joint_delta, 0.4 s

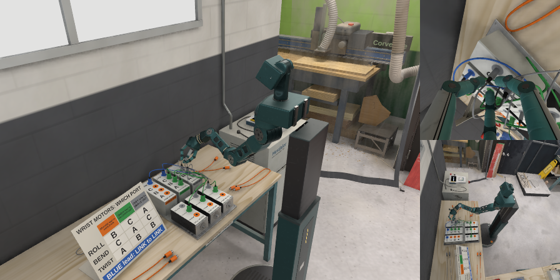R joints 19 36 68 51 -62 159, 663 -27 175, 22 56 -80, -96 -5 -29, 22, tips 0 -19 152, 16 9 153, -18 10 153. Torso joints 752. Base. Camera -559 1183 1252, 56 -67 -48, -78 -63 -2

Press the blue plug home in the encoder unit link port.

R512516543485453542499t500500501i500500500m500499500 B500500500
